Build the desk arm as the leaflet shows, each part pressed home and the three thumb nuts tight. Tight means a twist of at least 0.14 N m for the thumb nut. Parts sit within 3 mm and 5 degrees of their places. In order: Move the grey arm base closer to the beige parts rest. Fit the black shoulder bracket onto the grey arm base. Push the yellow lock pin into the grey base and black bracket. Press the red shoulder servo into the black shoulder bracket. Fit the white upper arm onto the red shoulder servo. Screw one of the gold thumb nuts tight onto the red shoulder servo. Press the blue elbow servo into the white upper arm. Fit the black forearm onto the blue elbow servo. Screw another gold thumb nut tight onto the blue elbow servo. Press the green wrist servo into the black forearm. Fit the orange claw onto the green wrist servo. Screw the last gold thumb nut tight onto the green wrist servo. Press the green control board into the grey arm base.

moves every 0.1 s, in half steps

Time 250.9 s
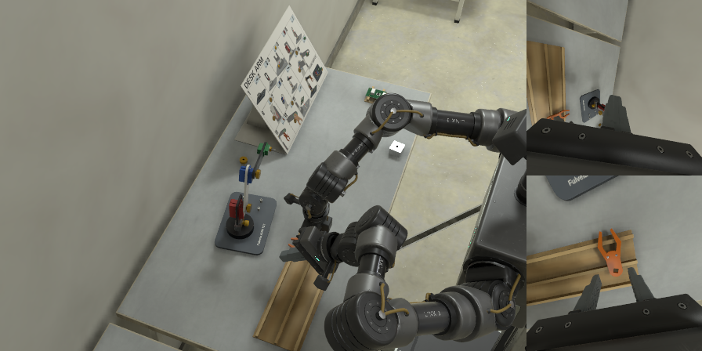C551 R523896509500600500539500592048e570803543 L500828455427564526444423530000e535768382

hold
hold
hold
hold
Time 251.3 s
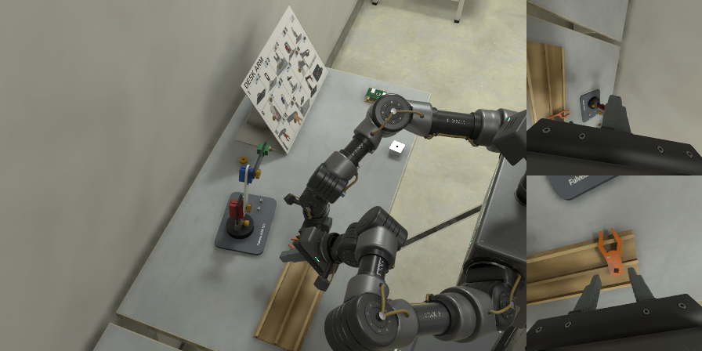C551 R523897509500600500539500592048e570804543 L500828455427564526444423530000e535768382

hold
L501498498
R504496498 L504496498
R507494498 L506496499
hold
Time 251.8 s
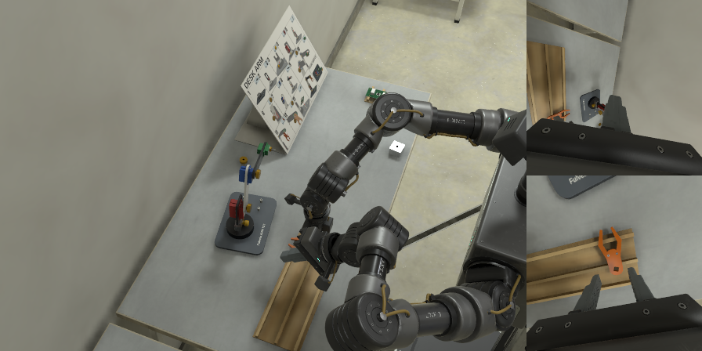C551 R524896508500600500539500592048e570803544 L501827454427563526444423530000e535767382

R503498500
hold
L501500498
hold
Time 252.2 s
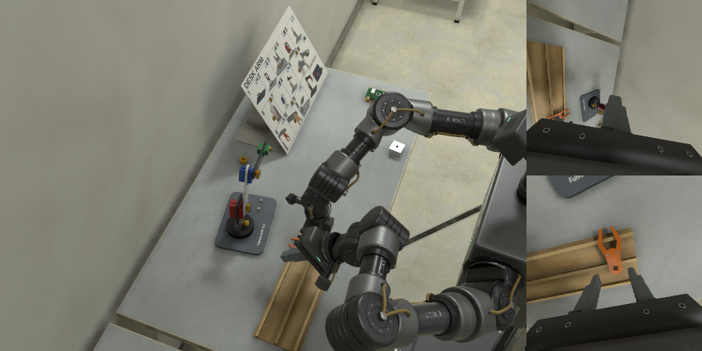C551 R524896508500600500539500592048e570803544 L501827454427564526444423530000e535767382

R500508500
R502522501
R500538503
R500548503
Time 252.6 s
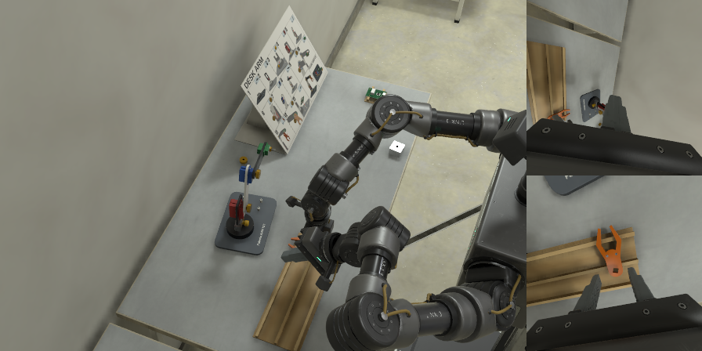C551 R524899508500600500539500592048e569806544 L501827454427563526444423530000e535767382

R503546502
R502532501
R500516500
hold
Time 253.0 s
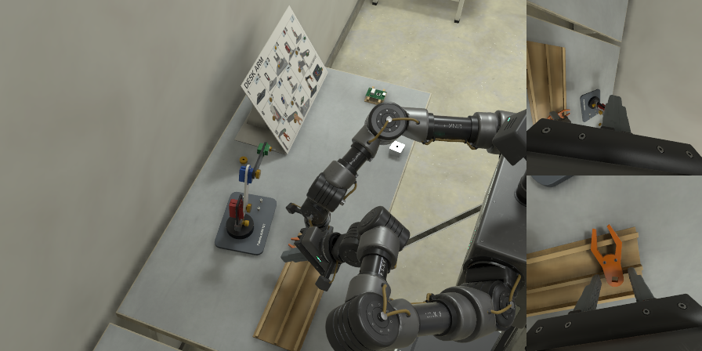C551 R524908509500600500539500592048e569811543 L501827454427564526444423530000e535767382

hold
hold
R500500500500498500460
R502500501500498500460
R502500501500500500460
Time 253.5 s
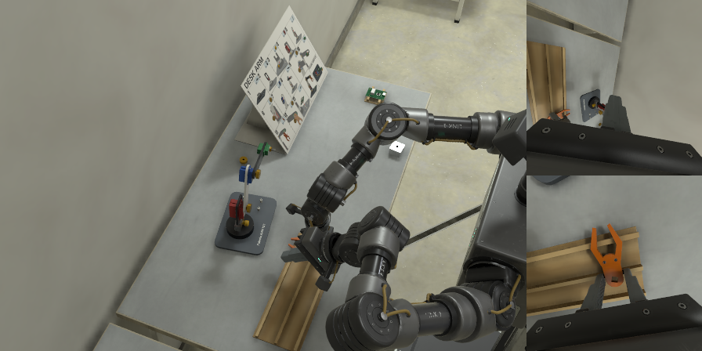C551 R525908509500600500538500593029e569811543 L501827454427564526444423530000e535767382

R500500500500502500466
hold
R500500500
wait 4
R500486500 L490508525497514498500e499506494
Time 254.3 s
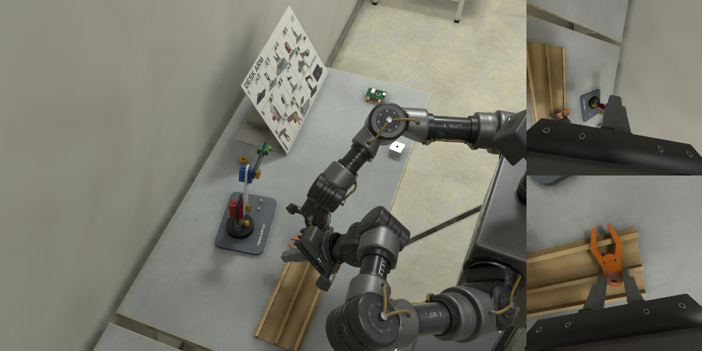C551 R525908509500600500539500592029e569811543 L501827454427564526444423530000e535767382

R500470503499500502500 L475520554492532497500
R502452507487506508500 L464534580491548499500
R505438511475516517500 L461546598490560503500
R503422522464526526500 L464558610491564509500
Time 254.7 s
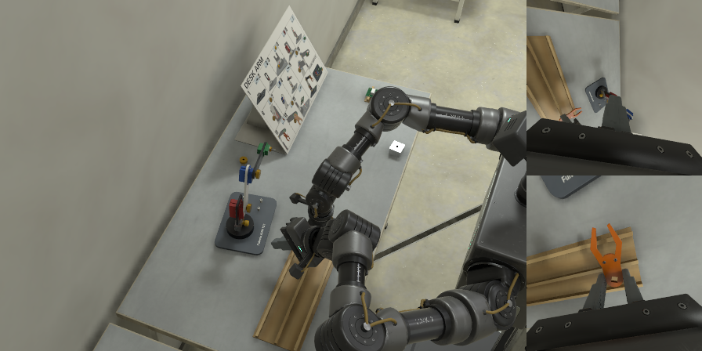C551 R525900509495600494541508591029e571805556 L496833467437567541453426548000e529779381

R504412528456532530500 L472564613493562517500
R499412532452538532500 L481570607493558522500e459576532
R495420534451542533500 L484576603493554527500e463572540
R491432536451542533500e582536625 L486582597490550530500e464570556
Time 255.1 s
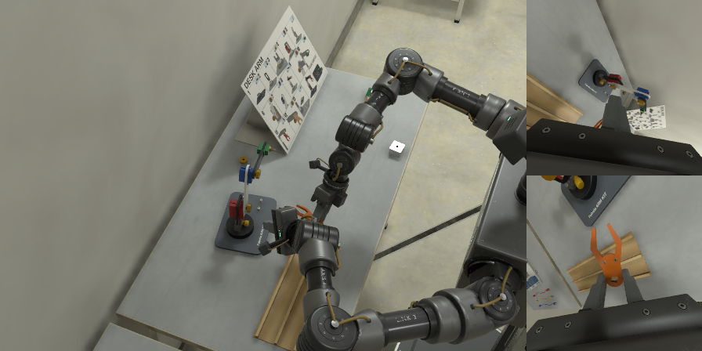C551 R525882515467589469556545569029e586805588 L490847491452564561489427568000e520795389

R487442538451544533500e579552605 L489588593488544531500
R485448541449546532500e580564591 L494590592484540533500
R483456544448546531500 L498592588481538536500
R480462547448546531500 L500592584476536537500
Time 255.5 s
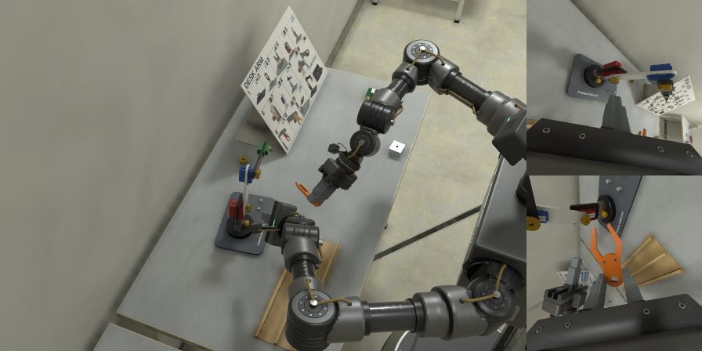C551 R522868525432559457556580521029e603818608 L488869513459561568533440573000e514808405

R478466551445548532500 L501598583471532536500
R475470554440548531500 L505598585468530536500e498536622
R472476559437550528500 L505596585467530535500e507532626
R470482565436550527500 L504586580464528533500e518526627
